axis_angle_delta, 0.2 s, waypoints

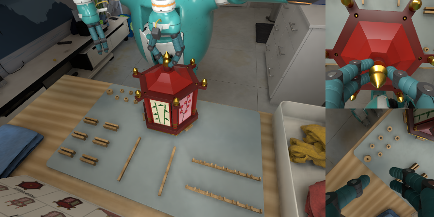R 326 -168 1048, 3 2 -100, 65 76 3, 30, tips 0 -24 145, 12 23 146, -12 23 147. L 357 102 1050, 0 -1 -100, 0 -100 1, 17, tips 0 17 146, 12 -17 147, -12 -17 146. Base. Camera 796 265 1340, -62 -27 -74, -33 94 -7

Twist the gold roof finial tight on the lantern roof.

right position: 0.0 0.0 0.0; thumb: 0.0 0.1 0.0; index: 0.0 0.0 0.0; middle: 0.0 0.1 0.0
left position: 0.0 0.0 -0.1; rotation: 0.00 0.00 -1.00 9.5; gripper: 0.2; thumb: 0.0 -1.2 -0.4; index: 0.0 1.0 -0.4; middle: 0.0 0.9 -0.3
base: 0.0 0.0 0.0
